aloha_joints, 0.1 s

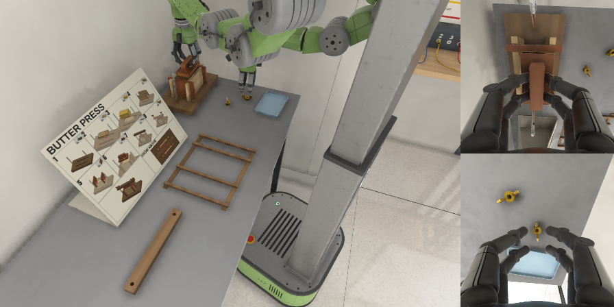R joints -8 -46 82 52 145 108 -141, 393 -155 66, -1 0 -100, 42 -91 0, 28, tips 19 -22 147, 18 22 146, -18 21 146, -18 -22 146. L joints -24 37 29 29 40 -117 79, 610 -38 158, -1 -1 -100, -96 -28 1, 16, tips 18 15 146, 18 -17 146, -18 -17 146, -18 15 146. Torso joints 805. Base. Camera -200 742 819, 41 -54 -74, -79 -61 0
[-0.416, 0.654, 0.499, 0.501, 0.689, -2.034, 1.385, 0.13, 0.018, 0.015, 0.146, 0.018, -0.017, 0.146, -0.018, -0.017, 0.146, -0.018, 0.015, 0.146, -0.138, -0.794, 1.437, 0.911, 2.536, 1.892, -2.470, 0.22, 0.019, -0.022, 0.147, 0.018, 0.022, 0.146, -0.018, 0.021, 0.146, -0.018, -0.022, 0.146, 0.805, 0.000, 0.000, 0.000]

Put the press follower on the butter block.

[-0.411, 0.690, 0.453, 0.491, 0.662, -1.987, 1.351, 0.01, 0.018, -0.001, 0.139, 0.017, 0.007, 0.135, -0.019, 0.007, 0.135, -0.019, -0.008, 0.135, -0.135, -0.801, 1.433, 0.918, 2.547, 1.879, -2.485, 0.22, 0.019, -0.021, 0.146, 0.018, 0.021, 0.146, -0.018, 0.021, 0.146, -0.018, -0.021, 0.146, 0.805, 0.000, 0.000, 0.000]
